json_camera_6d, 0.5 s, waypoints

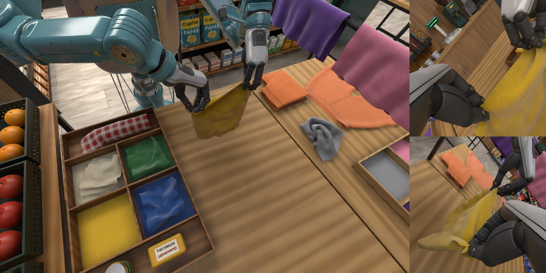R -33 -80 493, 1 63 78, 95 -26 20, 0, tips 12 42 123, 17 53 125, 3 52 125. L 120 -145 520, -3 66 75, -9 -75 65, 0, tips 14 -40 125, 21 -47 125, 4 -50 125. Base. Camera 1379, 4 -53 -85
{"right": {"position": [-0.033, -0.080, 0.493], "rotation": [-0.326, -0.734, 0.596, 0.945, -0.257, 0.200], "gripper": 0.000, "thumb": [0.012, 0.042, 0.123], "index": [0.017, 0.053, 0.125], "middle": [0.003, 0.052, 0.125]}, "left": {"position": [0.120, -0.145, 0.520], "rotation": [-0.995, 0.050, -0.081, -0.091, -0.750, 0.655], "gripper": 0.000, "thumb": [0.014, -0.040, 0.125], "index": [0.021, -0.047, 0.125], "middle": [0.004, -0.050, 0.125]}, "base": [0.000, 0.000, 0.000]}

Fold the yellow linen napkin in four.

{"right": {"position": [-0.034, -0.079, 0.494], "rotation": [-0.322, -0.736, 0.596, 0.947, -0.252, 0.201], "gripper": 0.000, "thumb": [0.018, 0.064, 0.113], "index": [0.019, 0.037, 0.118], "middle": [0.004, 0.044, 0.121]}, "left": {"position": [0.121, -0.146, 0.520], "rotation": [-0.995, 0.050, -0.081, -0.091, -0.750, 0.655], "gripper": 0.000, "thumb": [0.018, -0.069, 0.112], "index": [0.019, -0.031, 0.117], "middle": [0.005, -0.040, 0.120]}, "base": [0.000, 0.000, 0.000]}
